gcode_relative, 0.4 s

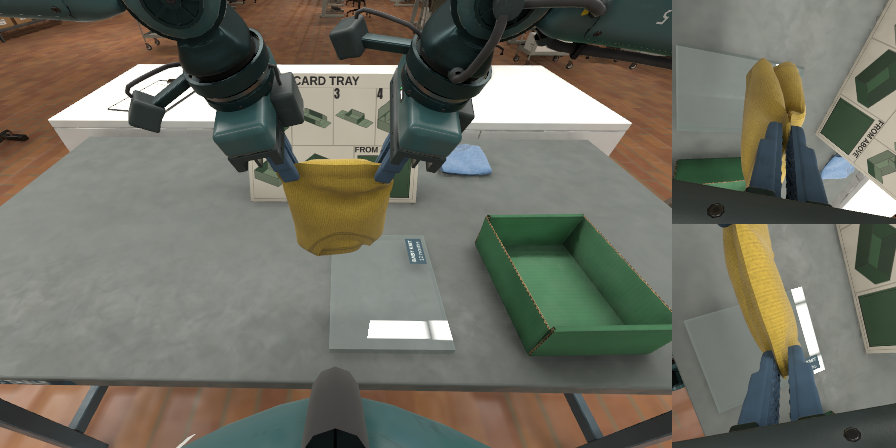R 430 -62 285, 34 21 -91, 94 -8 33, 9. L 429 57 286, 34 -21 -92, 94 7 33, 6. Base. Head 0 43. Camera 112 -1 490, 73 0 -69, 0 -100 0

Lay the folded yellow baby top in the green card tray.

T1 G91 G1 X0.0 Y0.0 Z0.0 A0.0 B0.0 C0.0 S6.3
T2 G91 G1 X0.0 Y0.0 Z0.0 A0.0 B0.0 C0.0 S3.2
M100 (base) -5.3 -65.7 -0.1
